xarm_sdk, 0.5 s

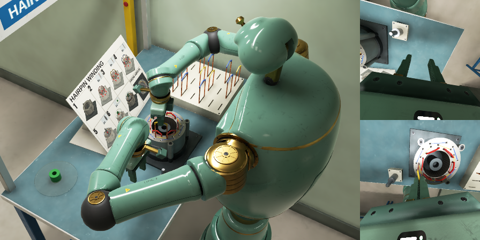R 381 -24 215, 0 -1 -100, 34 -94 1, 2. L 329 207 221, -1 0 -100, 0 100 0, 44. Base. Camera -148 823 1334, 31 -59 -74, -87 -49 2
right.set_servo_cartesian([381.4, -23.6, 214.6, 179.5, 0.1, 20.1])
right.set_gripper_position(19)
left.set_servo_cartesian([328.8, 207.1, 221.3, -179.9, -0.4, -180.0])
left.set_gripper_position(339)
base.move(0.0, 0.0, 0.0)

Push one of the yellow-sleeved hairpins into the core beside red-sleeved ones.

right.set_servo_cartesian([381.9, -23.2, 154.9, 179.7, -0.3, 20.1])
right.set_gripper_position(143)
left.set_servo_cartesian([328.7, 206.9, 221.2, -179.9, -0.4, -180.0])
base.move(0.0, 0.1, 0.0)
